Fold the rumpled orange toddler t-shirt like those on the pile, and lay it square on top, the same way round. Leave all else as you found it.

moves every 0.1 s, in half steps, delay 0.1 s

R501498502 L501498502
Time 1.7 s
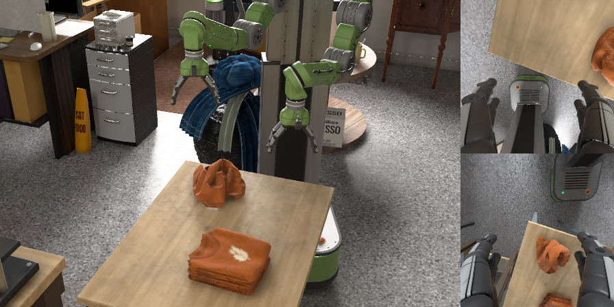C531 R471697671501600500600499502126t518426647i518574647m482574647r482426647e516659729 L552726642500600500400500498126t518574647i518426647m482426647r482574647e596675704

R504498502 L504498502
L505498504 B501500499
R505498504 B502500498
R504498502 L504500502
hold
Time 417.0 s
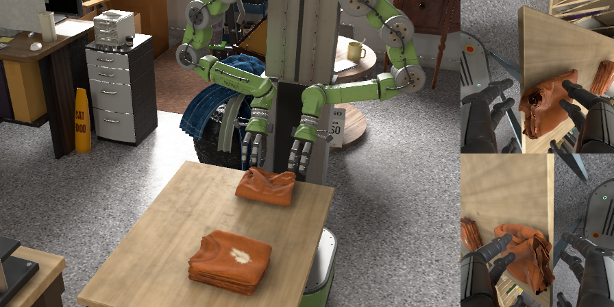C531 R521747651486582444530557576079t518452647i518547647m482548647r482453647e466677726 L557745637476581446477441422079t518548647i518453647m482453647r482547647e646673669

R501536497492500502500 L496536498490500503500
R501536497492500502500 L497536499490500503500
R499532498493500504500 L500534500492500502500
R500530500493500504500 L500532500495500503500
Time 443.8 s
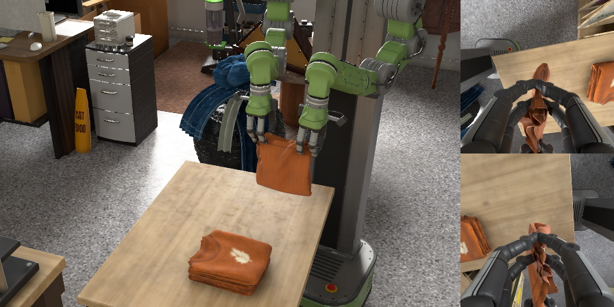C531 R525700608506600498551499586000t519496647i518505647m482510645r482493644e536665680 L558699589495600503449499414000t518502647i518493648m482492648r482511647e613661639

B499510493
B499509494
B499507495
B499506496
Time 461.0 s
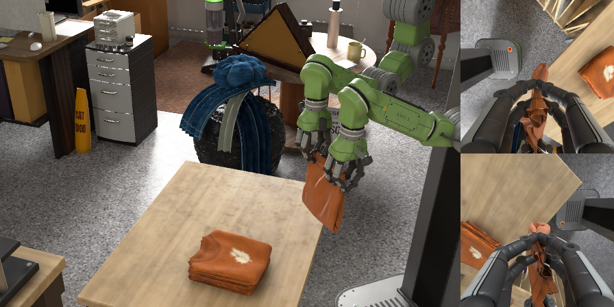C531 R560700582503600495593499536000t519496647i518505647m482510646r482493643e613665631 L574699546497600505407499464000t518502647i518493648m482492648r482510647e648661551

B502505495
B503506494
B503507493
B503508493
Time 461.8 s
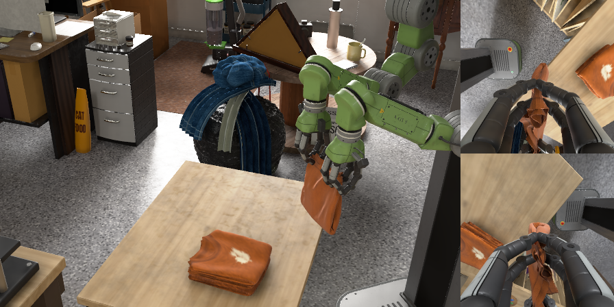C531 R559700579503600495595499533000t519496647i518505647m482510646r482493643e614665627 L571699543498600505405500468000t518502647i518493648m482492648r482510647e646661546

B504511490
B504510490
B504510490
B504510490
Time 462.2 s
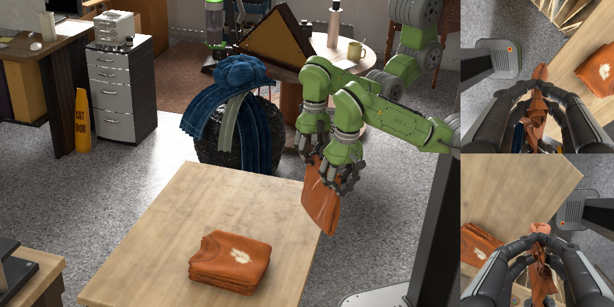C531 R558700578503600495595499530000t519496647i518505647m482510646r482493643e615665624 L570699541498600506405500470000t518502647i518493648m482492648r482510648e644661542

B503511490
B503510491
B504510491
B504509491
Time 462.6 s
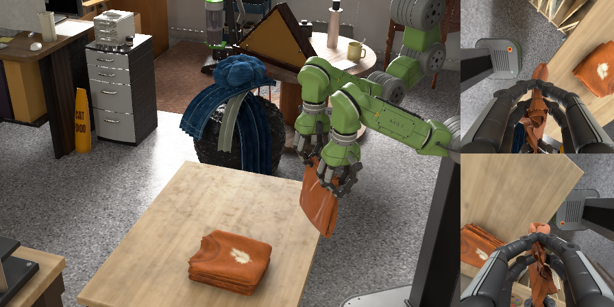C531 R558700576503600495596499527000t519496647i518505647m482510646r482493643e615665621 L568699540498600506404500473000t518502647i518493648m482492648r482510648e643661538

B503508492
B503508493
B503507493
B502506494
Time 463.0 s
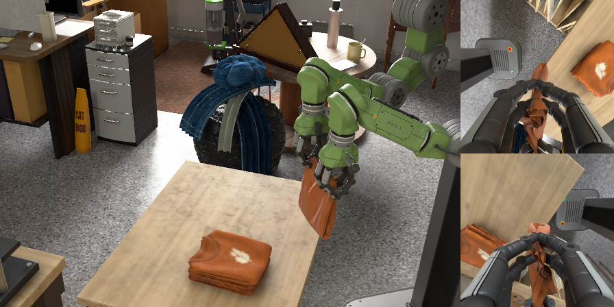C531 R557700575503600495597499525000t519496647i518505647m482510646r482493643e615665618 L566699538498600506403500475000t518502647i518493648m482492648r482510648e641661534

B502505495
B502505496
B501504496
B500503498
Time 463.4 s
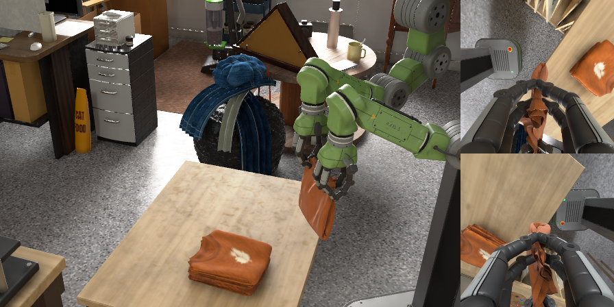C531 R556700574502600495597499523000t519496647i518505647m482510646r482493643e616665616 L566699537498600506403499477000t518502647i518493648m482492648r482510648e640661532

hold
B501500499
B501500499
B501502498
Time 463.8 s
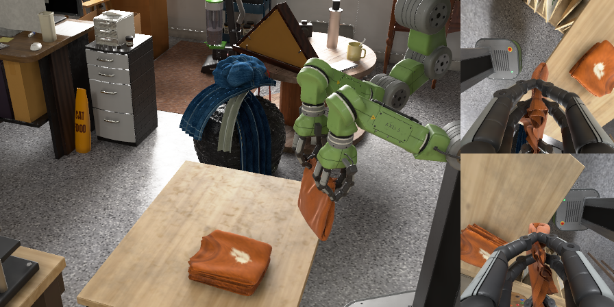C531 R556700574502600495597499523000t519496647i518505647m482510646r482493643e616665616 L565699537498600506403500477000t518502647i518493648m482492648r482510648e640661532

B501503498
B501504496
B501505496
B502506495
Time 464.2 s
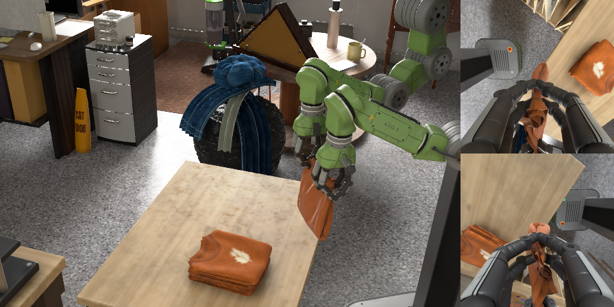C531 R556700574503600495597499522000t519496647i518505647m482510646r482493643e616665615 L565699537498600506402500478000t518502647i518493648m482492648r482510648e639661531

B503506494
B503507493
B503508492
B503509492
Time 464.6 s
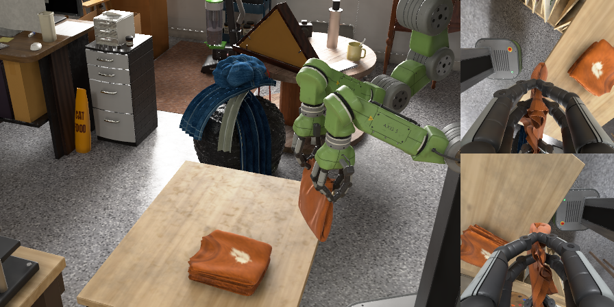C531 R556700573502600495598499521000t519496647i518505647m482510646r482493643e616665613 L564699535498600506402499479000t518502647i518493648m482493648r482511648e638661528

B503509491
B503510491
B504510490
B504510490
